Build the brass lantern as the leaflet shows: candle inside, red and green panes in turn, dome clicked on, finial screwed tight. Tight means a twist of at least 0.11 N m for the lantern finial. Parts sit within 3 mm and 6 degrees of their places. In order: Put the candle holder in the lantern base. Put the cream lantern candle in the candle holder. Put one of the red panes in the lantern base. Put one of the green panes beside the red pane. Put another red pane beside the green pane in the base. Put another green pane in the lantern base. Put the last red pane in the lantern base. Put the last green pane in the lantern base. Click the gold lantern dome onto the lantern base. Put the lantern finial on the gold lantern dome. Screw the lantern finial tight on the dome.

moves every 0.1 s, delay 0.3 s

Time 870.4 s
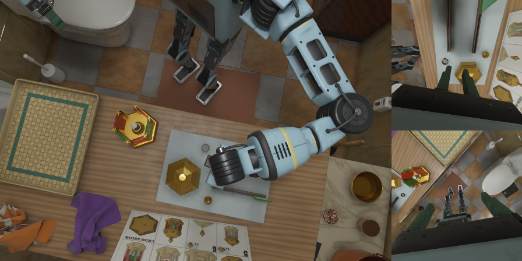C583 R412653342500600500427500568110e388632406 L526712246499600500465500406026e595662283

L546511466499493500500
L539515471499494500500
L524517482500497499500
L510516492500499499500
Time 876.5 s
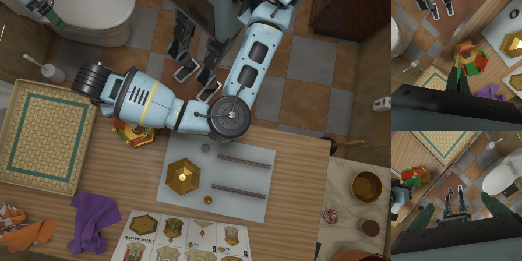C583 R412653342500600500427500568110e388632406 L445702296499600499533499406003e519655277

hold
hold
hold
L500508501
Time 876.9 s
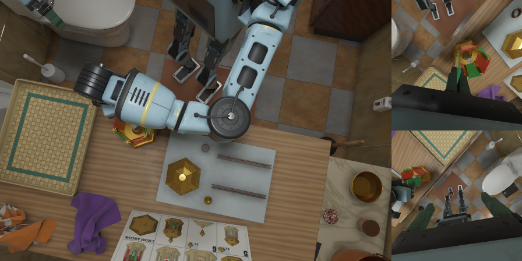C583 R412653342500600500427500568110e388632406 L445703296499600499533499406003e519656277

L500518501
L500527500
L500532500
L500535501
L500535501
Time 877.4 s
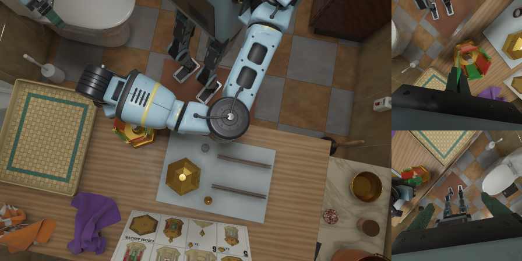C583 R412653342500600501427500568110e388632406 L445708296499600499534499406003e520659276

L500531501
L500526501
L500518501
L500512501500500500519
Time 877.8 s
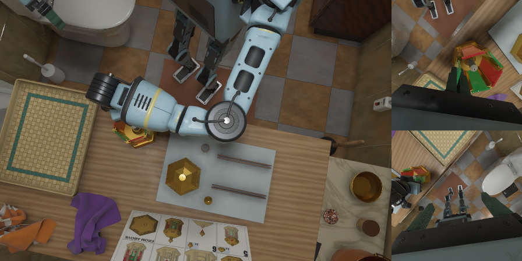C583 R412653341500600501427500568110e388632406 L445725296499600499534499406003e520667276

hold
hold
hold
L500500499
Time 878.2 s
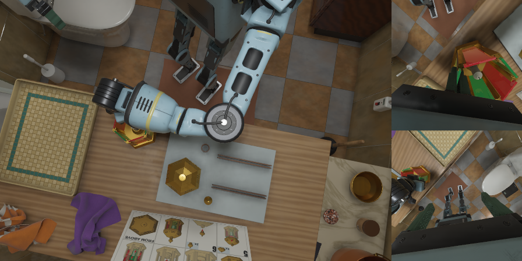C583 R412653342500600500427500568110e388632406 L445731296499600499534500406015e520670277

hold
hold
hold
L500489500
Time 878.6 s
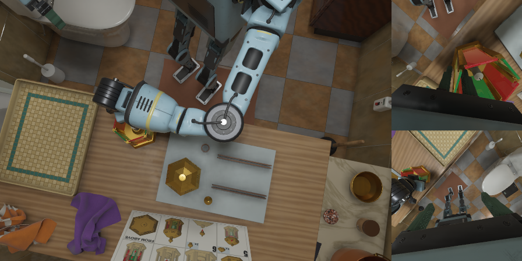C583 R412653342500600501427500568110e388632406 L445731296499600499534499406022e520670277

L500477499
L502463497
L507457492500499500523
L520468476500496500500
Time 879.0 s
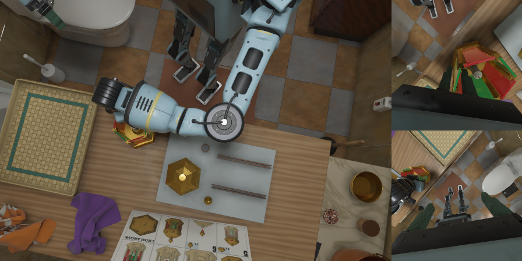C583 R412653342500600500427500568110e388632406 L446724296499600499534499406022e520667276

L533486461501493500500e537490488
L540499451501491500500
L542503447500490500500
L542506448500490499500
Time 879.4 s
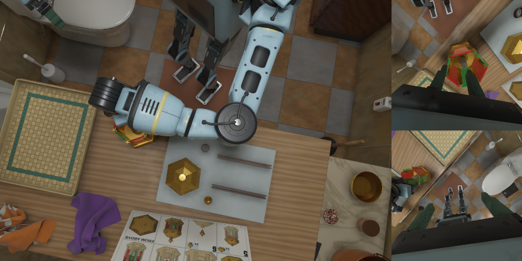C583 R412653342500600500427500568110e388632406 L454713287499600499539500408045e530661273

L542507448500491499500
L541508448500491500500
L541509448500491500500
L538512452500492500500
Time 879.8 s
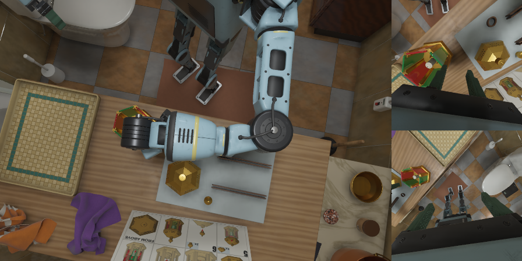C583 R412653342500600500427500568110e388632406 L472715264499600499552500414045e549662270

L533515458499493500500
L521517474499495499500
L509516489
L502510497
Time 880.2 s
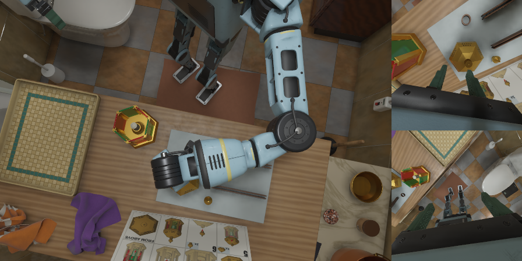C583 R412653342500600500427500568110e388632406 L490721242499600499563500422045e561664271

L500504500
hold
hold
L500507500
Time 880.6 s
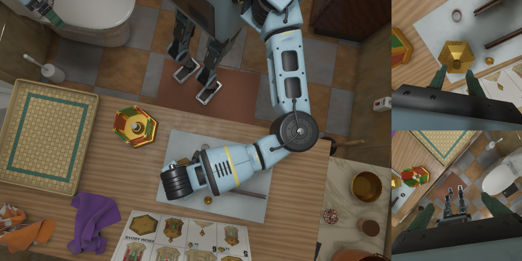C583 R412653342500600500427500568110e388632406 L491725240500600499563499423045e562666271

L500514500500499501500e500502500
L500521500e500504500
L500523499
L500521500
